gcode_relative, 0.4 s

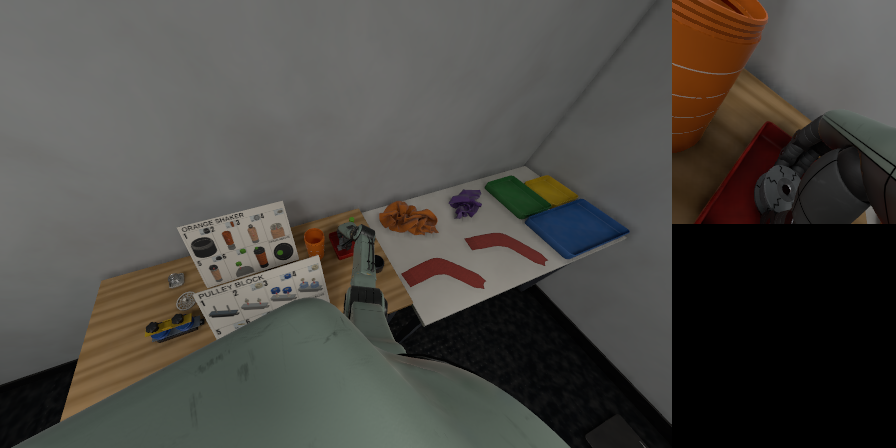R 409 583 25, 0 3 -100, 14 99 3, 43, tips 20 26 148, 31 87 150, 8 88 150, -13 52 68. Base. Head 61 52. Camera 67 67 965, 30 54 -79, 87 -49 0

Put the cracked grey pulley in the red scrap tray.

G91 G1 X0.0 Y0.0 Z0.0 A0.0 B0.0 C0.0 S46.4
M100 (thumb) -0.5 -6.9 1.1
M100 (index) 0.3 4.5 1.0
M100 (middle) -0.3 5.0 1.0
